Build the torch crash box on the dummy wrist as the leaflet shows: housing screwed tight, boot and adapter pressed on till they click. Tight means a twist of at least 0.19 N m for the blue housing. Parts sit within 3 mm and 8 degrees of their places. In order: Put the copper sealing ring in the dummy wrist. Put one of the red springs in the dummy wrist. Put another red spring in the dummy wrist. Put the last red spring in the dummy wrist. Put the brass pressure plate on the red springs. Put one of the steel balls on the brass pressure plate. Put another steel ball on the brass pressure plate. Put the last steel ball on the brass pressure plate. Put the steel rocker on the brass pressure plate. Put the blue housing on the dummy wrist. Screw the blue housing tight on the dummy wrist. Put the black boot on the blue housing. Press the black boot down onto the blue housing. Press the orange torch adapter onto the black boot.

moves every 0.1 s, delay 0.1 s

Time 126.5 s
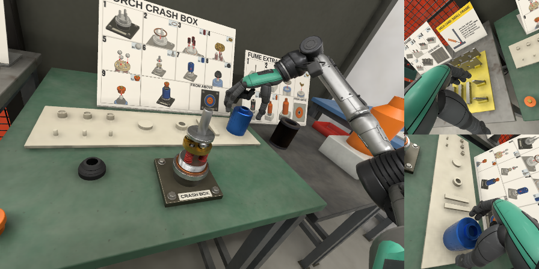C531 R549553374500600501400500510078t515500624i523593625m507593625r490540566l479539559e599537304 L440500264500600500564500423096t515512623i521394624m504394625r487393622l472396602e409500193 E458514

R499503500
hold
hold
Rt500501500i500499500m500499500
Rt500506500i500493500m500494500
Rt500512500i500488500m500488500
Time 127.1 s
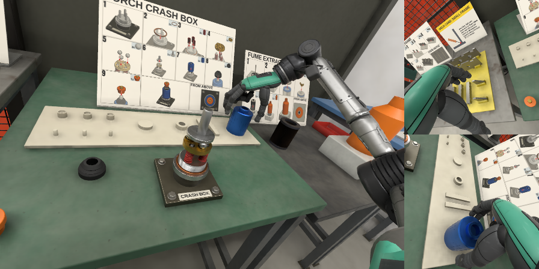C531 R549554374500600500401500510077t515500624i523592625m507593625r490540566l479539559e600537303 L440500265500600500564500423096t515512623i521394624m504394625r487393622l472396602e409500193 E458514

Rt500512500i500487500m500488500
Rt500511500i500488500m500488500
Rt500511500i500501500m500488500
Rt501503500i500499500m500499500
Rt501512499i499495500m499497499r500500498l500500498
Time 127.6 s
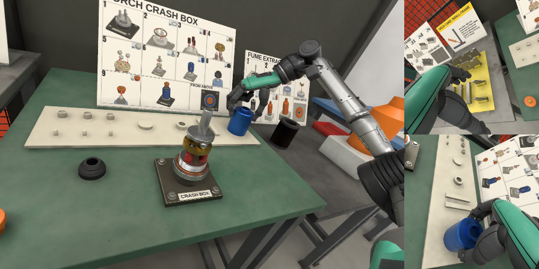C531 R549554374500600501401500510055t515510625i524581625m507579626r490540566l479539559e600537303 L440500264500600500564500423096t515512623i521394624m504394625r487393622l472396602e409500193 E458514

Rt502519497i499490499m499493497r500500497
Rt501521497i499490499m500491497l501500497
Rt501522497i499488499m500489498r500500497
Rm500489498r500500497l501500498
Rl500500498
Rr500500497l500500498
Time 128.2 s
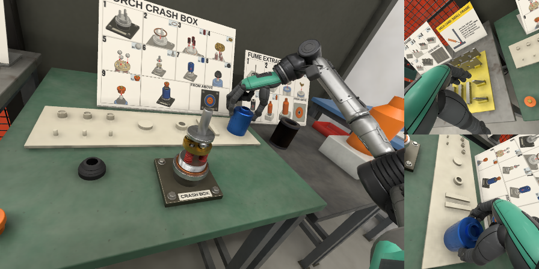C531 R549554374500600500401500510053t515512624i524580626m506579625r490540561l479539555e600537303 L440500264500600500564500423096t515512623i521394624m504394625r487393622l472396602e409500193 E458514

R500495500
R500489500r500501497l500501498
R500481500
R501475499
R500470498t501522497r500501498l500501499
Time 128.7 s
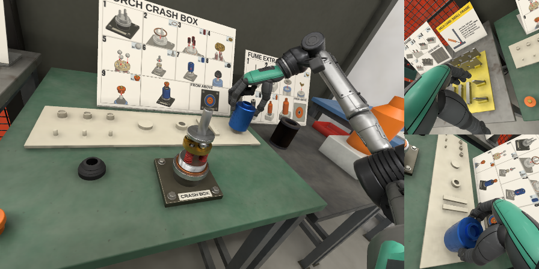C531 R549550375500600500401500510053t515512624i524580626m506579625r490541558l479540553e598536304 L440500264500600500564500423096t515512623i521394624m504394625r487393622l472396602e409500193 E458514

R499467497
R495468492500498500500e491490506
R491472484500496499500r499502499l500501499
R488476478500494499500
R486478474500493500500
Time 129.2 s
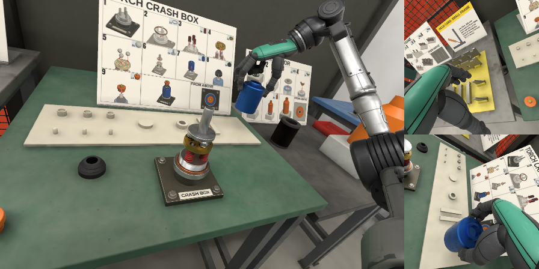C531 R547533369501600501400501506053t515512624i524580626m506579625r490542556l478542551e593532307 L441499264500600500563500423096t515512623i521394624m504394625r487393622l472396602e409500193 E458514

R485480472500493500500
R485478472500494500500
R484477473499494500500
R484477474499494501500
R485478474500493501500
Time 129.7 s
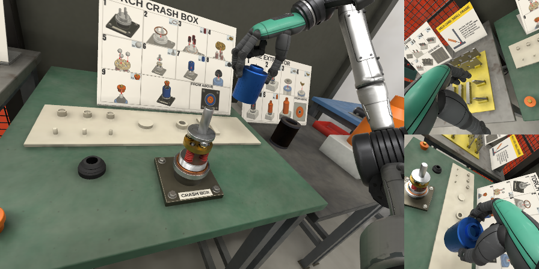C531 R538521355501600501400501494053t515512624i524580626m506579625r490543556l478542551e592530308 L441499264500600500563500423096t515512623i521394624m504394625r487393622l472396602e409500193 E458514

R486478474500493500500
R486479472499494500500e493492502
R485483472499494500500
R483488470500492500500
R481494468500492500500
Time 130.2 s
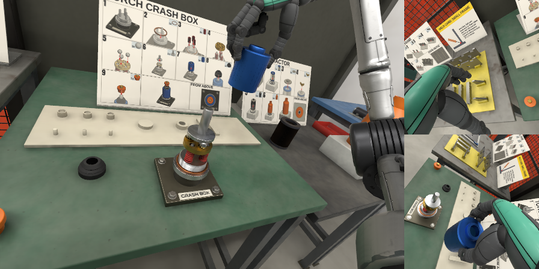C531 R530512341500600501402500482053t515512624i524580626m506579625r490543556l478542551e589527309 L441500264500600500563500423096t515512623i521394624m504394625r487393622l472396602e409500193 E458514

R480497467499492500500
R480499467499491500500e499499499
R480500468500491500500
R481499468500492501500
R482501470499491501500
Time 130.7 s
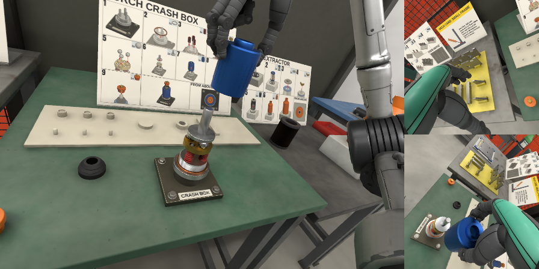C531 R521511325501600501405501468053t515512624i524580626m506579625r490543556l478542551e587526310 L441500264500600500564500423096t515512623i521394624m504394625r487393622l472396602e409500193 E458514

R484504474499490500500
R488510482499488500500
R494516491499485500500
R500520497500484500500
R502520499500485500500
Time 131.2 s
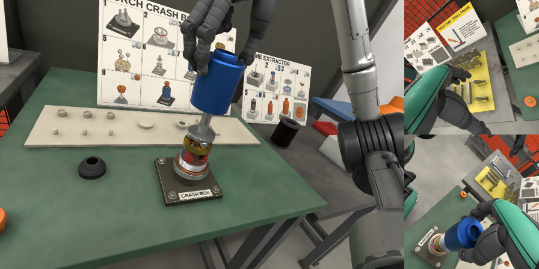C531 R513516314501600500416501446053t515512624i524580626m506579625r490543556l478542551e585528311 L441500264500600500564500423096t515512623i521394624m504394625r487393622l472396602e409500193 E458514

R501517499500488500500
R500513500500491500500
R500508500500494500500
Rt500522497m501490498
hold
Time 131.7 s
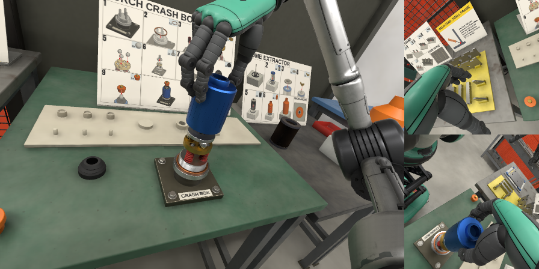C531 R514524314500600501426501432053t515512624i524580626m506579625r490543556l478542551e586531311 L441500264500600500563500423096t515512623i521394624m504394625r487393622l472396602e409500193 E458514

hold
hold
R501500500
R501502500499500499500
R500503500
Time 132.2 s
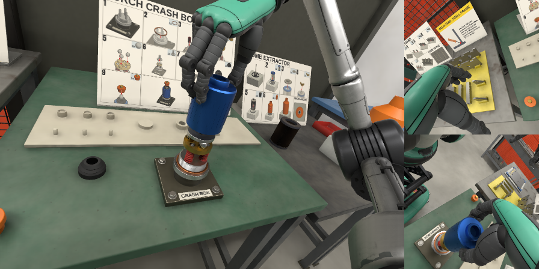C531 R514524314501600501426501432053t513512624i524580626m507579626r490543556l478542551e586531311 L441500264500600500564500423096t515512623i521394624m504394625r487393622l472396602e409500193 E458514

R500503499t503521497
R501504499500500499500
R501504499
R500504500
R500504500
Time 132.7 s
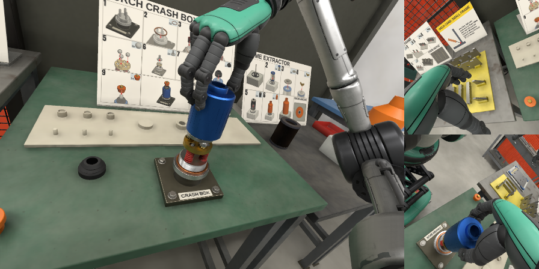C531 R514526314502600500426501432053t514512624i524580626m507579626r490543556l478542551e586532311 L441500264500600500564500423096t515512623i521394624m504394625r487393622l472396602e409500193 E458514

R500505500
R500505500
R500504500
R500504500
R500504500
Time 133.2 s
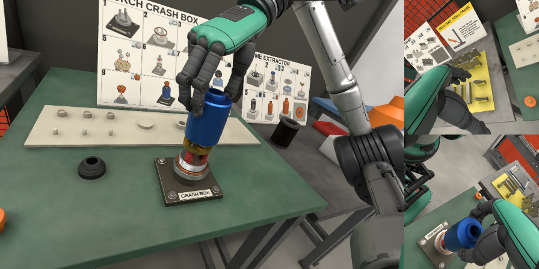C531 R514529314502600500426502432053t514512624i524580626m507579626r490543556l478542551e588533311 L441500264500600500563500423096t515512623i521394624m504394625r487393622l472396602e409500193 E458514

R501504500
hold
R500501499
hold
R500500499
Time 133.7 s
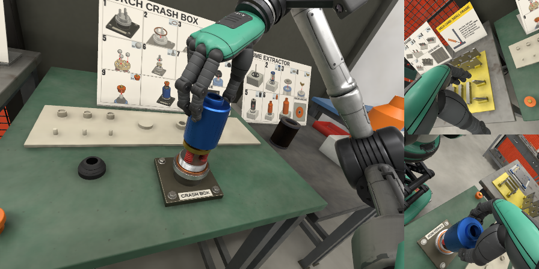C531 R514531314502600500426501432053t514512624i524580626m507579626r490543556l478542551e589534310 L441500264500600500563500423096t515512623i521394624m504394625r487393622l472396602e409500193 E458514

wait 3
R500500500
R499501500t503522497i498488498
R499502500500500501500
R499503500
R499504500
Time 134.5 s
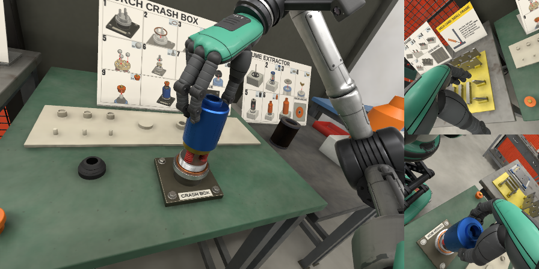C531 R514532314502600500426501432053t515512624i524580626m507579626r490543556l478542551e589534310 L441500264500600500563500423096t515512623i521394624m504394625r487393622l472396602e409500193 E458514

R499505500
R500505500
R501505499
R500505499
R499504499
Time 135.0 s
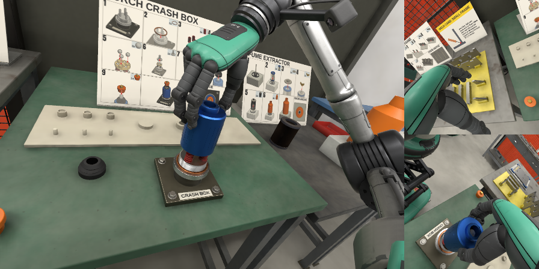C531 R514535314501600500426501432053t516512624i524580625m507579626r490543556l478542551e591535309 L441500264500600500563500423096t515512623i521394624m504394625r487393622l472396602e409500193 E458514

R499504499
R500505499
R500505499
R500504499
R500503499
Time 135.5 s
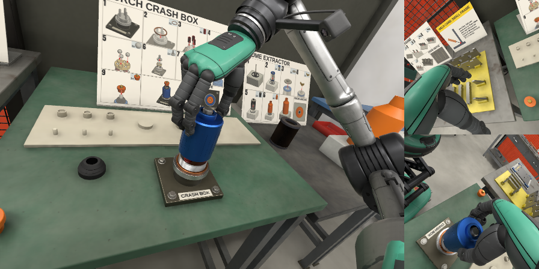C531 R513537314501600500426501432053t516512624i524580625m507579626r490543556l478542551e592536309 L441500264500600500563500423096t515512623i521394624m504394625r487393622l472396602e409500193 E458514

R501503499
R501502500t501522497
R500501500
hold
hold
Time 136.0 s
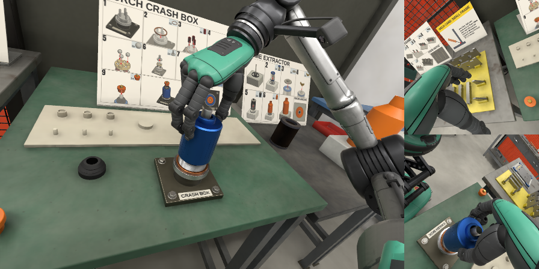C531 R513539314501600500426501432053t515512624i524580625m507579626r490543556l478542551e593536308 L441500264500600500563500423096t515512623i521394624m504394625r487393622l472396602e409500193 E458514

hold
R501500500
R501501500
R501501500
R501501500
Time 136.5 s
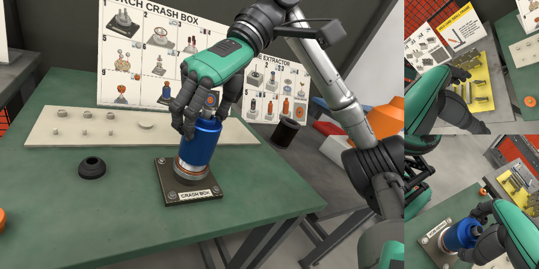C531 R514540314501600500426501432053t515512624i524580625m507579626r490543556l478542551e593536308 L441500264500600500563500423096t515512623i521394624m504394625r487393622l472396602e409500193 E458514

hold
R501501500
hold
R500501500
R500501500
